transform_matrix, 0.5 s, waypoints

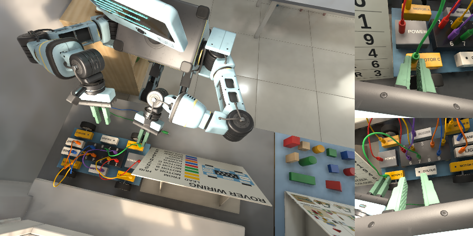R 555 -57 939, 47 18 -87, 21 -97 -9, 25. L 555 72 802, 73 -10 -68, -13 -99 1, 12. Base. Camera 713 252 1565, -38 -9 -92, -34 94 5
right matrix: 0.859 0.211 0.466 0.555 0.140 -0.973 0.183 -0.057 0.492 -0.092 -0.866 0.939; gripper: 0.025
left matrix: 0.671 -0.126 0.730 0.555 -0.078 -0.992 -0.099 0.072 0.737 0.010 -0.676 0.802; gripper: 0.012
base: 0.000 0.000 0.000

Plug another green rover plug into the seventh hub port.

right matrix: 0.865 0.202 0.459 0.555 0.129 -0.974 0.185 -0.055 0.484 -0.101 -0.869 0.939
left matrix: 0.690 -0.127 0.713 0.555 -0.083 -0.992 -0.096 0.073 0.719 0.007 -0.695 0.804; gripper: 0.027
